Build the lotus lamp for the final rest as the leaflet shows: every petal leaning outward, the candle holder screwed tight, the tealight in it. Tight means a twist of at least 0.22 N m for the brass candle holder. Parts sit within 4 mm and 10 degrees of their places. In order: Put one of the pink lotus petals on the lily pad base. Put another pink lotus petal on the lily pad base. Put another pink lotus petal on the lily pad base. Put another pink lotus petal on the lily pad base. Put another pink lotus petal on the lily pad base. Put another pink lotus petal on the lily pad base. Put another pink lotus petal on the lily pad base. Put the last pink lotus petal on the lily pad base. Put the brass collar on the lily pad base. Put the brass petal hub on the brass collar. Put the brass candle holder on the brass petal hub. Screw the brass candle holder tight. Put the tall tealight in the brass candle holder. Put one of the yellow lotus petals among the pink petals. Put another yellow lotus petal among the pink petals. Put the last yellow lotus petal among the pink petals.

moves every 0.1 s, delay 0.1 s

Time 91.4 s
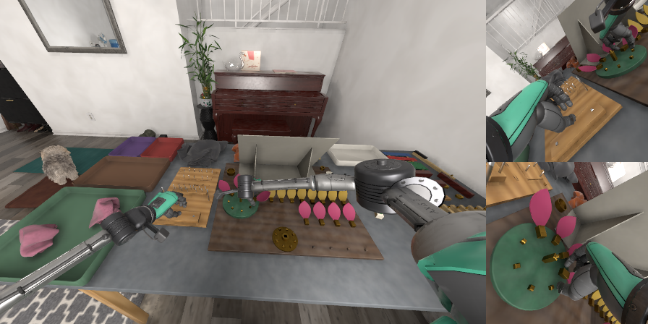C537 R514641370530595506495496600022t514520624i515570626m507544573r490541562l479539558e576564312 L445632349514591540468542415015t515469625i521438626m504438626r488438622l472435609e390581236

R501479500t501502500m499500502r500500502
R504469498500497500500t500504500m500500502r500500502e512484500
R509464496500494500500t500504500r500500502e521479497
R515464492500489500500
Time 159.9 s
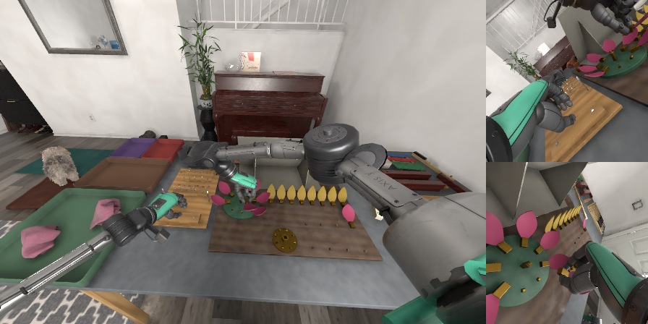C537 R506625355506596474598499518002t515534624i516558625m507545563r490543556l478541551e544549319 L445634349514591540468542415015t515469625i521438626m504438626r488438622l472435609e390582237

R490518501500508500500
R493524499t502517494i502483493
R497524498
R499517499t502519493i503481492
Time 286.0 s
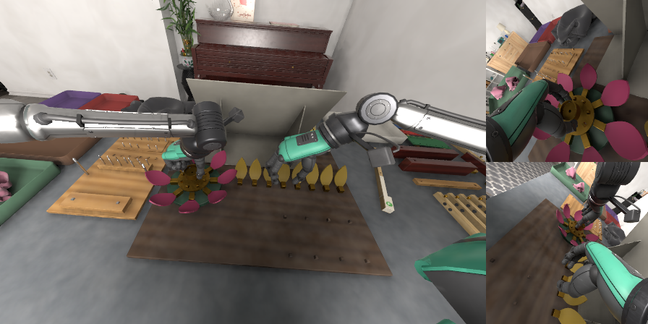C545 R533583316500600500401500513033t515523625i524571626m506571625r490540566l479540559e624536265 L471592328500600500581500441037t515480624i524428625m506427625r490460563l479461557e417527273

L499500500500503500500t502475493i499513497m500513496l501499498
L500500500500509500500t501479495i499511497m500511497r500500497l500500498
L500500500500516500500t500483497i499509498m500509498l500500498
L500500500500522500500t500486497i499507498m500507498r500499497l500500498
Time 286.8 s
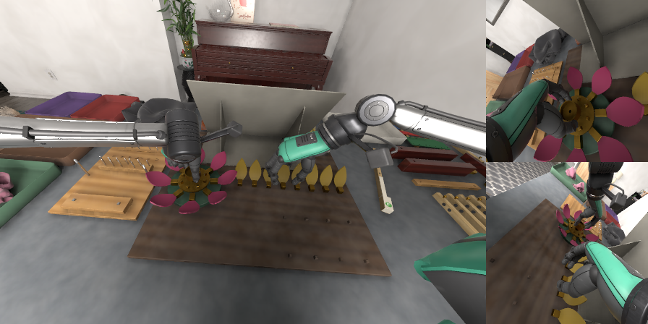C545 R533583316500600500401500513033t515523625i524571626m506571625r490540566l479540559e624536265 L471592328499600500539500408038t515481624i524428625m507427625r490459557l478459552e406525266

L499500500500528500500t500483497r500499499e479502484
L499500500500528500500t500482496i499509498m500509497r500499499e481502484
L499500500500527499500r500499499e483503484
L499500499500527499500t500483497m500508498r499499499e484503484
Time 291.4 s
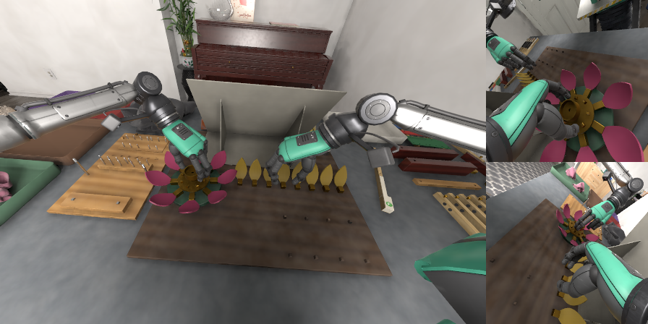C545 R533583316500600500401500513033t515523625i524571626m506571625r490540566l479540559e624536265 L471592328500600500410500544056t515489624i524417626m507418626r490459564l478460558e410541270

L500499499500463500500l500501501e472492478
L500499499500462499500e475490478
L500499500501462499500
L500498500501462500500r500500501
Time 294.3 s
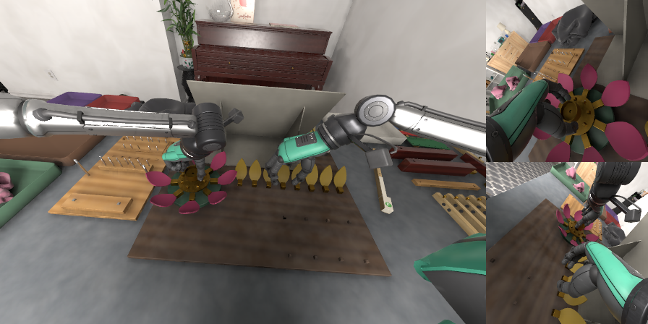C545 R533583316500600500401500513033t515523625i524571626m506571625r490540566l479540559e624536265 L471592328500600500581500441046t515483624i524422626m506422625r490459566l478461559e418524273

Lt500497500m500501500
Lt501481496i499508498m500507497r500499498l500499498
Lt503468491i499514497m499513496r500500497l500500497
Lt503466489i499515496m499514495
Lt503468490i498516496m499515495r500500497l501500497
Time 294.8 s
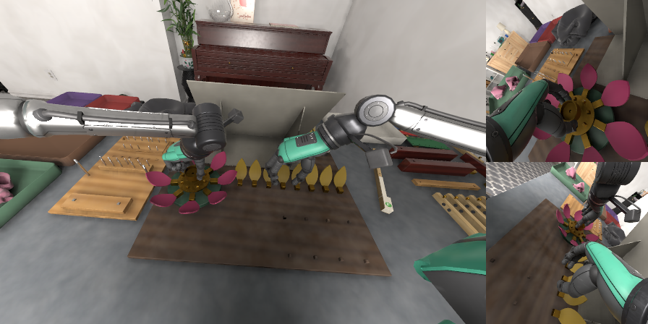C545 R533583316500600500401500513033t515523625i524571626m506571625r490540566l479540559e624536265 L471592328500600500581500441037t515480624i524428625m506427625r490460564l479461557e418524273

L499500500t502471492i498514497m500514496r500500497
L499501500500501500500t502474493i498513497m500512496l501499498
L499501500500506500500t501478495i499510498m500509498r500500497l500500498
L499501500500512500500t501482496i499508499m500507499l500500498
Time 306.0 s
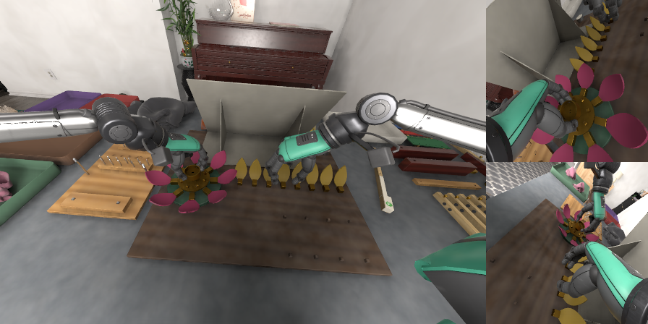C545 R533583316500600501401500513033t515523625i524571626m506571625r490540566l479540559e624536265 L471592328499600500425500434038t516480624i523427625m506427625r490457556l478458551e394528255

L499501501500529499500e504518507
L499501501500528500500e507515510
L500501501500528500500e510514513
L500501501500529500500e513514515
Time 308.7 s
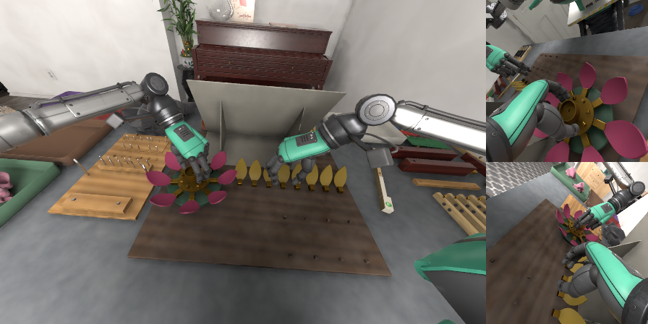C545 R533583316500600500401500513033t515523625i524571626m506571625r490540566l479540559e624536265 L471593328501600500420500559055t514489624i523418625m506418625r490459561l478460555e415540273

L500498500500499500500r500502503
L500499500500492500500t501500500r500501503
L499500500500483500500
L499500500500474500500r500499501e476496486
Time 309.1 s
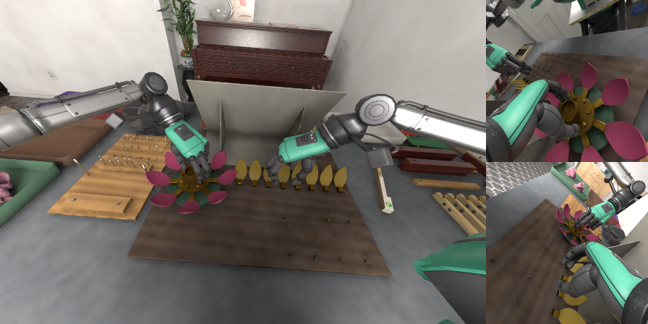C545 R533583316500600500401500513033t515523625i524571626m506571625r490540566l479540559e624536265 L471592328500600500415500552056t515489624i523418625m506418625r490461564l479461559e411540271

L499499500500466500500r500499501e471493481
L499499499500463500500r500499501e470494477
L499499499501462500500e473492476
L500500499501462499500e477489478
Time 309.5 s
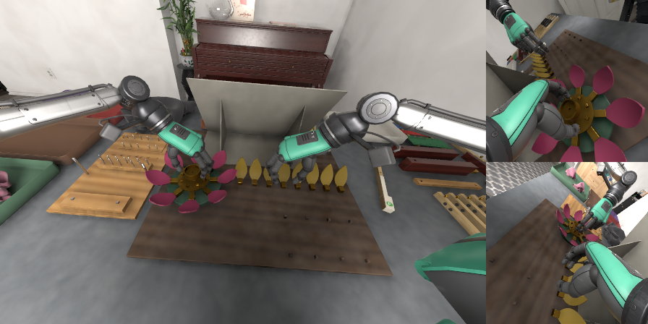C545 R533582316500600500401500513033t515523625i524571626m506571625r490540566l479540559e624536265 L470592328499600500400499505056t515489624i523418625m506418625r490460566l479461559e400537262

L501499499500462499500e482484480
L500500499500462500500e487480484
L500499500500462500500e492475487
L500500499500463499500e497474491
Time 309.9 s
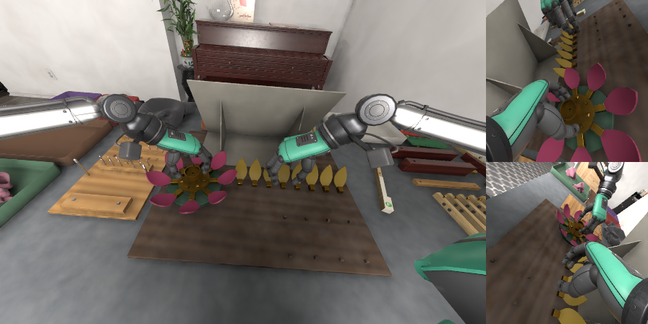C545 R533583316500600500401500513033t515523625i524571626m506571625r490540566l479540559e624536265 L470592328499600500410500456056t515489624i523418625m506418625r490460566l479461559e394531257

L501498500501464499500
L501499499500463500500
L501498500500462500500
L500499500500462500500
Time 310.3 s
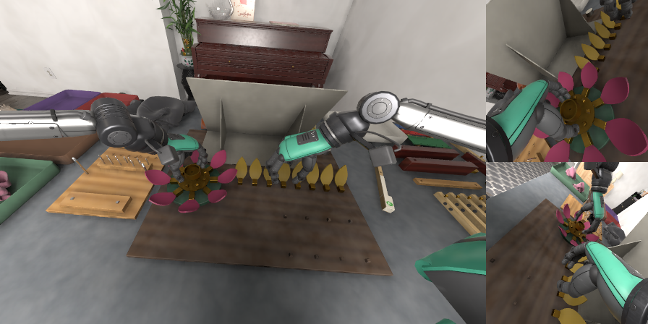C545 R533582316500600500401500513033t515523625i524571626m506571625r490540566l479540559e624536265 L471591327500600500446500416056t515489624i523418625m506418625r490460566l479461559e395520254

L500500500500462500500
L500500501500461501500e520494518
L500501501500461501500e525493521
L500500501500461501500e527495521
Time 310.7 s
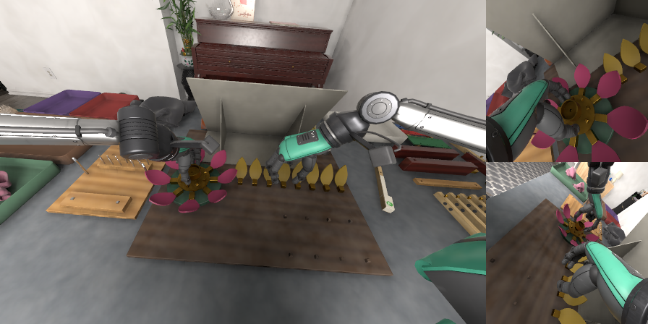C545 R533582316500600500401500513033t515523625i524571626m506571625r490540566l479540559e624536265 L471591328500600500500500400056t515489624i523418625m506418625r490460566l479461559e401517259

L500500501500461500500e529498521
L501500501499461500500e530501521
L501500500499463501500e531503520
L501501499499469501500e526504516
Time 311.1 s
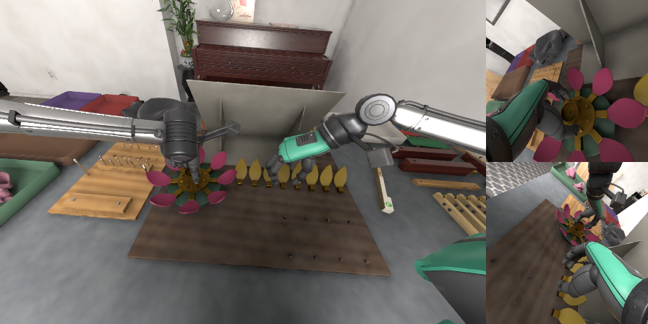C545 R533583316500600500401500513033t515523625i524571626m506571625r490540566l479540559e624536265 L470592329501600501555500416056t515489624i523418625m506418625r490460566l479461559e412516268

L501500499499477500500
L500500500499487500500
L500499500
hold
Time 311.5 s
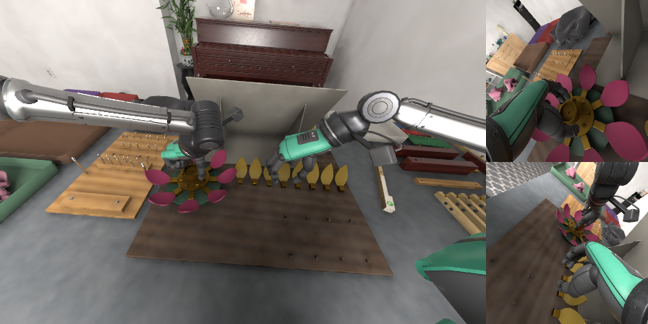C545 R533582316500600500401500513033t515523625i524571626m506571625r490540566l479540559e624536264 L471591328500600501580500440056t515489624i523418625m506418625r490460566l479461559e420516272

hold
Lt500497500i500502500m500502500
Lt500492500i500508500m500508500
Lt500497500i500501500m500502500
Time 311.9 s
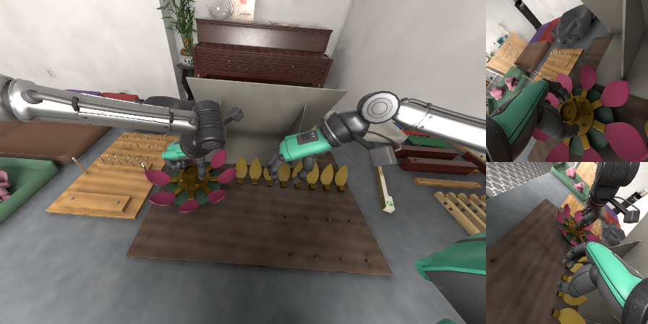C545 R533582316500600500401500513033t515523625i524571626m506571625r490540566l479540559e624536264 L471591328500600500580500440050t515486624i523421625m506421625r490460566l479461559e421517272

Lt500487499i500506500m500506499r500500499l500500499
Lt500497500i500503500m500503500r499500500l500500501
Lt500502500i500504500m500505500l500500501
Lt500499500i500501500m500500501r500500501
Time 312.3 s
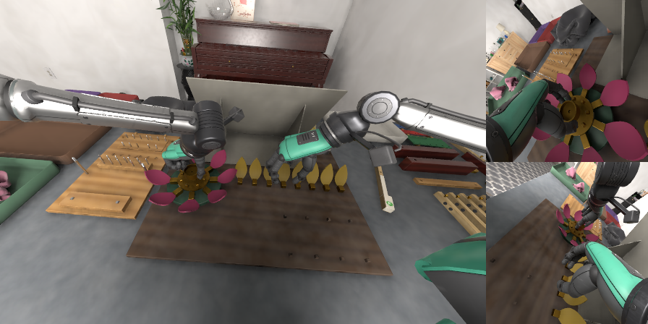C545 R533582316500600500401500513033t515523625i524571626m506571625r490540566l479540559e624536265 L471591328500600500580500440042t515482624i523425625m506425625r490460565l479461559e421517272

Lt501483497i500506499m500506498r500500499l500500498
Lt502469492i499513497m499512496r500500497
Lt503463488i498516496m499516494l501500497
Lt503467490i498514497m500515495r500500497l501499497
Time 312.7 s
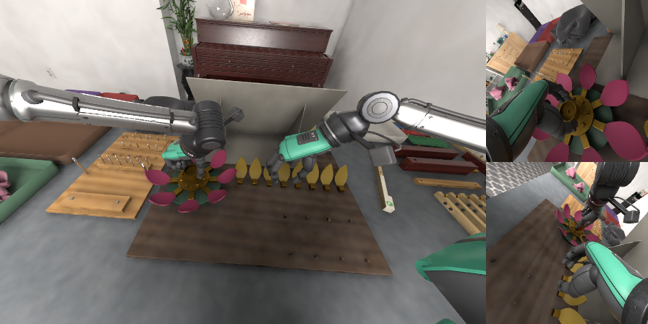C545 R533582316500600500401500513033t515523625i524571626m506571625r490540566l479540559e624536265 L471592328500600500580500440037t515480624i523428625m506427625r490460563l479461558e421517272

L498500500i499515497m500516495r500500497
Lt502471492i499513498m500514496l501499498
L498500500500505500500t501475494i499510498m500511497r500500497l500500498
L498500500500511501500t501480496i499507499m500508498l500500498
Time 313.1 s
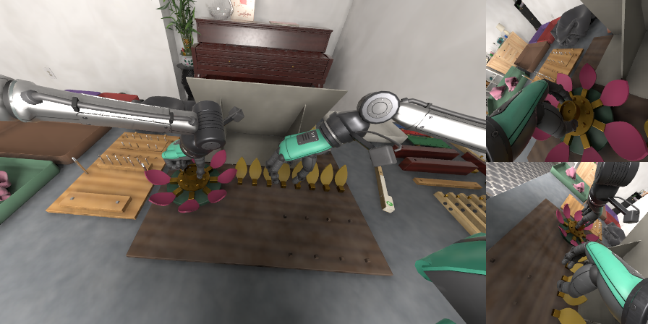C545 R533582316500600500401500513033t515523625i524571626m506571625r490540566l479540559e624536265 L471591328500600500579500438037t516480624i524429625m506428625r490460560l479460555e420517272

L498500499500519501500t500484497i499505499m500506499r500499497l500500498
L498500499500525500500t499488498i499503499m500504499l500499498
L498500499500527500500t499490498i499503499m500503499r500499498l500499498e479495486
L498500500500528500500m500504499r500499498e479496485
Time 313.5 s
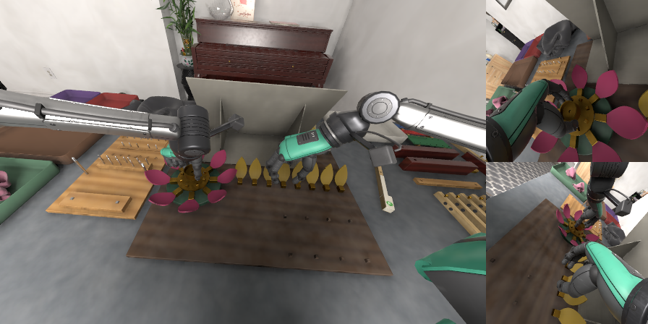C545 R533582316500600500401500513033t515523625i524571626m506571625r490540566l479540559e624536265 L471591328500600500558500419038t517481624i524428625m506427625r490459558l478459552e415516269

L498500500500528500500t498486497i499505499m500505498r500499499l500499499e478499485
L498500500500528500500t498481496i499508499m500508498r500498499e478502484
L498500500500529500500t498479495i499509498m500509497e478503484
L498499500500529500500t498477495e480503484
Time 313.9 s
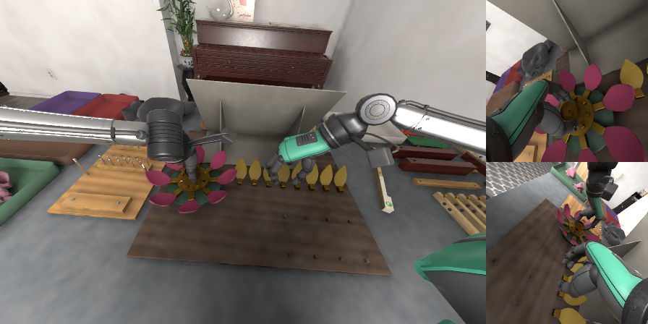C545 R533583316500600500401500513033t515523625i524571626m506571625r490540566l479540559e624536265 L471592328500600500515500401038t517481624i523428625m507427625r490457556l478458551e404517262

L498500500501528500500t498478495e482504485
L498500500501528499500t498479495e484504486
L498501500500528500500t498480495e486504488
L498501500500528500500t498481496e490504491
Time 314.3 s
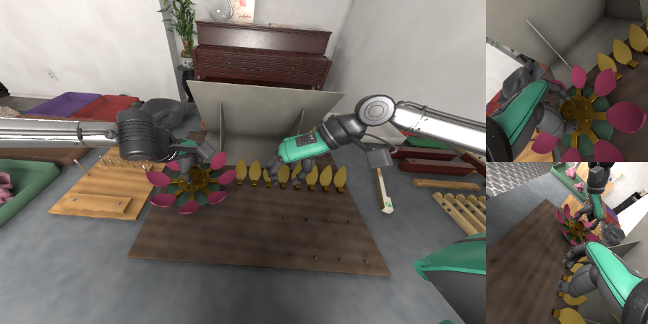C545 R533583316500600500401500513033t515523625i524571626m506571625r490540566l479540559e624536265 L471592328500600500473500404037t517480624i524428625m507427625r490457556l478458551e398518257

L498501500500528500500
L498501500500528500500
L498501501500528499500
L498501501500528499500
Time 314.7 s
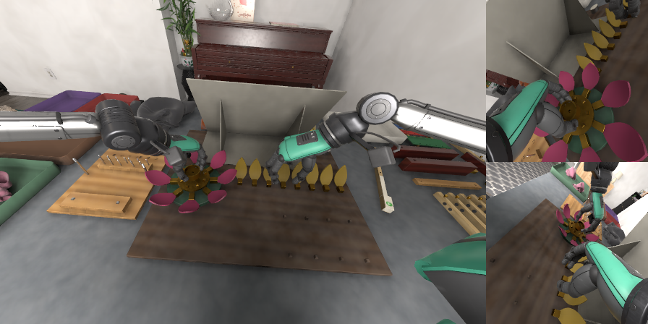C545 R533582316500600501401500513033t515523625i524571626m506571625r490540566l479540559e624536265 L471592328500600500437500423037t516480624i524428625m507427625r490457556l478458551e395521255

L498500500500528500500
L498500500500528500500
L498500501500529500500
L499500501500529500500e506517510
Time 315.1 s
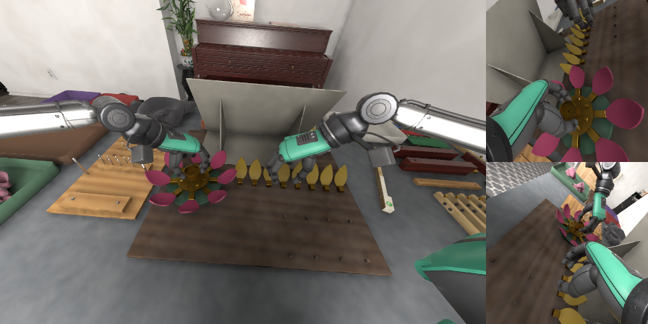C545 R533582316500600500401500513033t515523625i524571626m506571625r490540566l479540559e624536265 L471592328500600500411500455037t516479624i524427625m507426625r490457556l478458551e394530256

L499500501500528499500t497483496e509514511
L498501501500528499500e511513513
L498500501500528500500
L498500501500528500500
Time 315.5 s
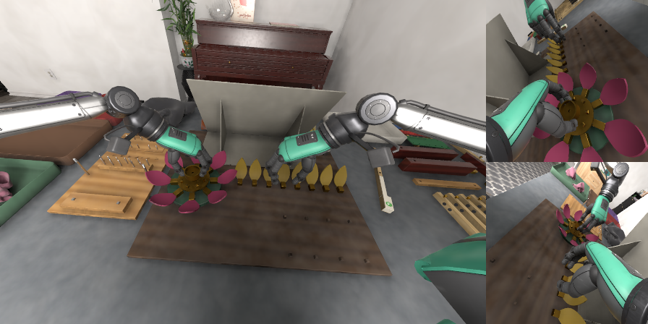C545 R533583316500600500401500513033t515523625i524571626m506571625r490540566l479540559e624536265 L471592328500600500401500490037t515479624i524427625m507426625r490457556l478458551e397534260

L499500501500529500500
L499500502500529500500
L499500502500528500500e524502517
L500500501501527500500e524499516
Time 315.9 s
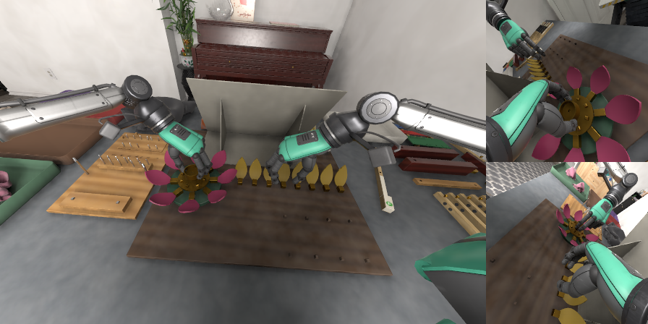C545 R533582316500600501401500513033t515523625i524571626m506571625r490540566l479540559e624536265 L471592328501600500405501532037t515479624i524427625m507426625r490457556l478458551e405538267

L500500501501523500500t500483496
L500500501500517501500
L500500501500510501500
hold
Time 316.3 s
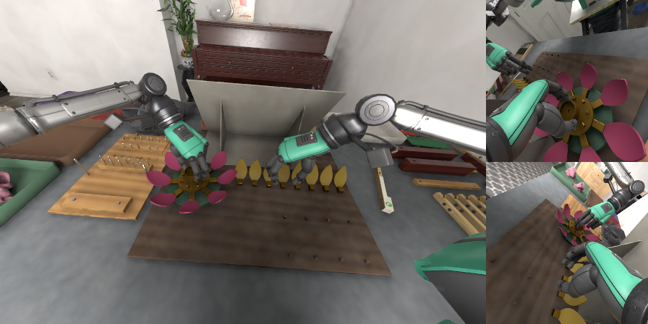C545 R533583316500600500401500513033t515523625i524571626m506571625r490540566l479540559e624536265 L471592328500600500419500558037t515479624i524427625m507426625r490457556l478458551e413539273

hold
Lt500486497i499507499m499508498
Lt500495499i500503499m500503499
Lt500501500i500499500m500499500
Lt500501500i500499500
Lt500502500i500498500m500498500
Lt500502500i500498500m500498500
Lt500506500i500495500m500495500r500501501l500500501
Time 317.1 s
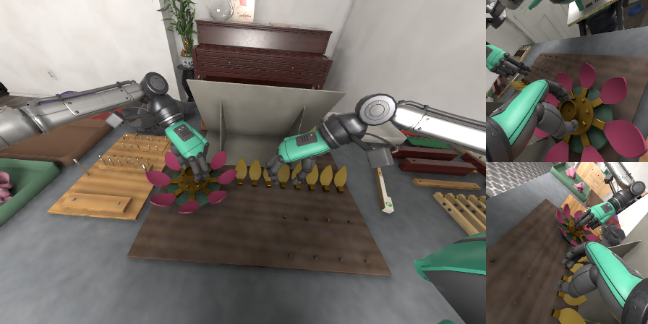C545 R533583316500600500401500513033t515523625i524571626m506571625r490540566l479540559e624536265 L471592328500600500420500559042t515481624i524425625m507423625r490457556l478458551e415539273

Lt500507500i500493500m500494500r500502504l500502504
Li500495500m500496500r500501503l500501503
Lr500501506l501502505
Ll500500503
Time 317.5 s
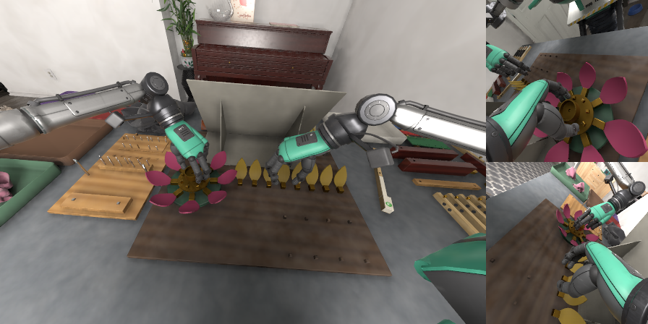C545 R533583316500600500401500513033t515523625i524571626m506571625r490540566l479540559e624536265 L471593328500600500420500559055t515488624i524418625m507418625r490458559l478460554e415539273

L500499500l500500503
L500498500500499500500r500500502l500500502
L500498500500493500500r500501503l501501502
L500499500500485500500l501501502
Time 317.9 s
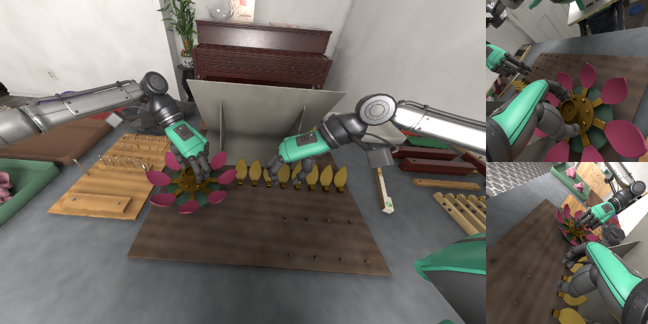C545 R533583316500600500401500513033t515523625i524571626m506571625r490540566l479540559e624536265 L471592328500600500417500556056t515489624i524418625m507418625r490459565l478461558e413539272

L500500500500475500500e477497486
L500500500500466500500e471494481
L499500499500462499500e470493477
L499499499500462499500e473491476
